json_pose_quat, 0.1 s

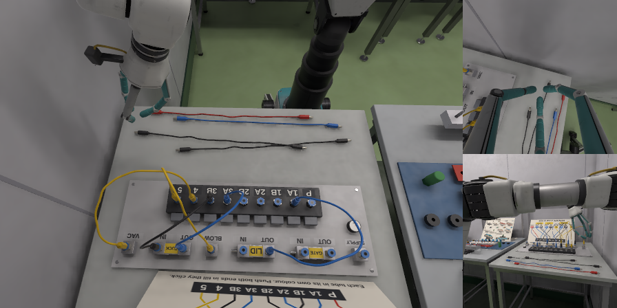R 421 -598 179, -2 -44 -90, -95 29 -12, 18, tips 0 -15 199, 13 7 200, -13 8 199. Base. Camera 762 -381 654, -43 0 -90, 3 100 -1
{"arm": {"position": [0.421, -0.598, 0.179], "rotation": [0.139, 0.570, -0.789, 0.179], "gripper": 0.018, "thumb": [0.000, -0.015, 0.199], "index": [0.013, 0.007, 0.200], "middle": [-0.013, 0.008, 0.199]}, "base": [0.000, 0.000, 0.000]}

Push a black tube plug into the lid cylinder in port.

{"arm": {"position": [0.402, -0.598, 0.148], "rotation": [0.201, 0.626, -0.733, 0.177], "thumb": [0.000, -0.016, 0.199], "index": [0.014, 0.007, 0.200], "middle": [-0.014, 0.008, 0.200]}}
